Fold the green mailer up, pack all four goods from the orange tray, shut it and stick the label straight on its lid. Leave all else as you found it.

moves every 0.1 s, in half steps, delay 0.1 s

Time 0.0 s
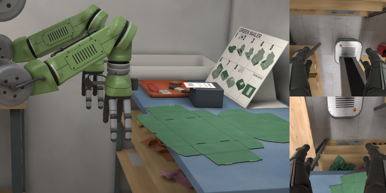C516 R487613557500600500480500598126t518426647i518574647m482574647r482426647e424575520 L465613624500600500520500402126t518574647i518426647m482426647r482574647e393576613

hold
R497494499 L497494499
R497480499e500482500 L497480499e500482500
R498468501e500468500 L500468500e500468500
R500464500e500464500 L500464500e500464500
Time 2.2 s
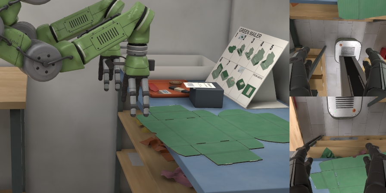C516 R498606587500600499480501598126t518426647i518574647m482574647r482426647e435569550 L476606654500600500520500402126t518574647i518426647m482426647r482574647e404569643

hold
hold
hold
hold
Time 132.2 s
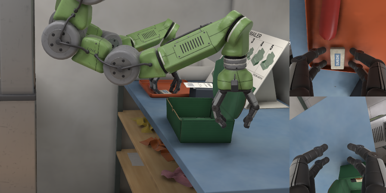C516 R567606560511599502402510518045t518470647i518531646m482531646r482470647e489572566 L531633731500600500595500531045t518530646i518469647m482469647r482531647e471579684

Lt500497500i500505499m500506499r500494499
Lt500486496i500520494m500521493r500479493
Lt500475489i500536483m500536483r500464482
Lt500467483i500544474m500544474r500455473
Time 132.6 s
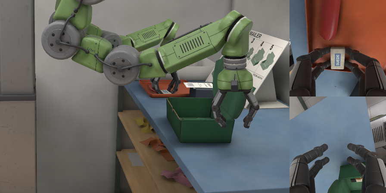C516 R567606560511599502402510518045t518470647i518531646m482531646r482470647e489572566 L531633731500600500595500531030t518523646i518477646m482477646r482523646e471579684

Li500543475m500543475r500456474
Lt500470485r500457476
L499488498
L499466498r500457475
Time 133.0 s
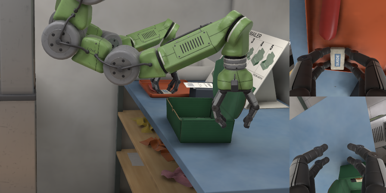C516 R567606560511599502402510518045t518470647i518531646m482531646r482470647e489572566 L531633731500600500595500531028t518522645i518478646m482478646r482522646e471578684

L497438499
L497412499
L497420499
L497454499
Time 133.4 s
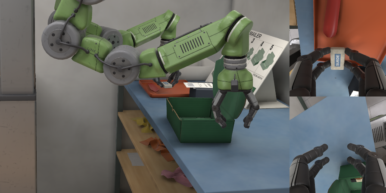C516 R567606560511599502402510518045t518470647i518531646m482531646r482470647e489572566 L531619731501600501595499531028t518522645i518478646m482478646r482522646e471572684

hold
hold
hold
L503474461500502500500
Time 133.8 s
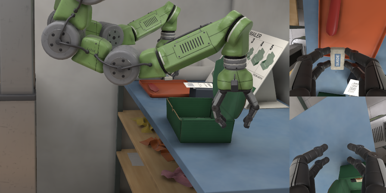C516 R567606560511599502402510518045t518470647i518531646m482531646r482470647e489572566 L531616731500600500595500531028t518522645i518478646m482478646r482522646e472571684

L507450422
L508446399500504500500
L508458393498506501500
L509476388498508501500
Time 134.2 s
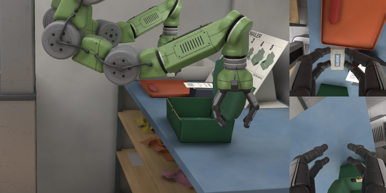C516 R567606560511599502402510518045t518470647i518531646m482531646r482470647e489572566 L533608715501600500596499529028t518522645i518478646m482478646r482522646e468567677

L513492387498508501500
L515500386499508503500
L521500387498510501500
L525500387498510501500
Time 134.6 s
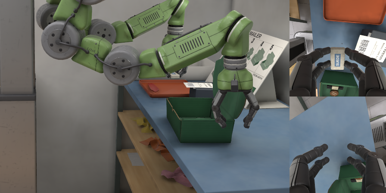C516 R567606560511599502402510518045t518470647i518531646m482531646r482470647e489572566 L536606693500600501597500523028t518522645i518478646m482478646r482522646e466568671

L530500390498508501500
L533498391497508499500
L534498389497510499500
L532502389499510498500
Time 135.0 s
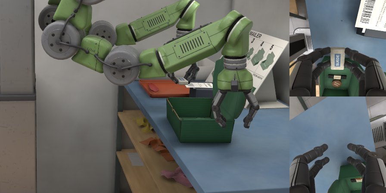C516 R567606560511599502402510518045t518470647i518531646m482531646r482470647e489572566 L543606670500600500599500517028t518522645i518478646m482478646r482522646e471569666

L529508392499508498500e531498471
L521524395497506499500e522500470
L514540403497504499500
L506560439
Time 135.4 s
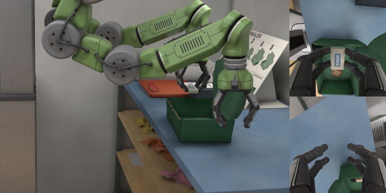C516 R567606560511599502402510518045t518470647i518531646m482531646r482470647e489572566 L549610648500600501599500512028t518522645i518478646m482478646r482522646e477569660

L501572477
L497580499
L497578503
L499562503
